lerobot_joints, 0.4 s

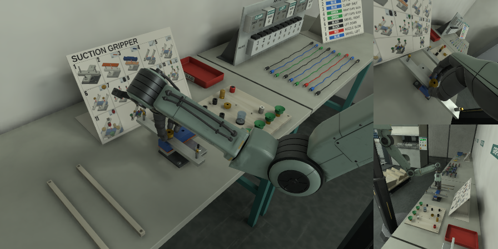R joints 44 26 83 -42 -108 82, 387 -485 110, -3 -5 -100, -77 -64 5, 30, tips 19 31 148, 31 81 150, 8 81 150, -14 51 67. Torso joints 749. Base. Camera 611 142 669, -32 -71 -62, -93 36 6
{"j1.pos": 44.0, "j2.pos": 26.5, "j3.pos": 83.4, "j4.pos": -42.3, "j5.pos": -108.3, "j6.pos": 82.3, "grip.pos": 26, "thumb_x.pos": 19.3, "thumb_y.pos": 31.2, "thumb_z.pos": 148.5, "index_x.pos": 30.9, "index_y.pos": 80.6, "index_z.pos": 149.8, "middle_x.pos": 8.3, "middle_y.pos": 80.8, "middle_z.pos": 149.9, "ring_x.pos": -14.2, "ring_y.pos": 51.2, "ring_z.pos": 67.2, "t1.pos": 749.0, "forward.pos": 0.0, "left.pos": 0.0, "turn_left.pos": 0.0}

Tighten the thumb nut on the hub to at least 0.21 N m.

{"j1.pos": 46.0, "j2.pos": 19.2, "j3.pos": 95.1, "j4.pos": -36.7, "j5.pos": -96.6, "j6.pos": 61.1, "grip.pos": 28, "thumb_x.pos": 19.4, "thumb_y.pos": 30.8, "thumb_z.pos": 148.5, "index_x.pos": 31.0, "index_y.pos": 82.3, "index_z.pos": 149.8, "middle_x.pos": 8.3, "middle_y.pos": 81.2, "middle_z.pos": 149.9, "ring_x.pos": -13.2, "ring_y.pos": 47.9, "ring_z.pos": 77.7, "t1.pos": 749.0, "forward.pos": 0.0, "left.pos": 0.0, "turn_left.pos": 0.0}
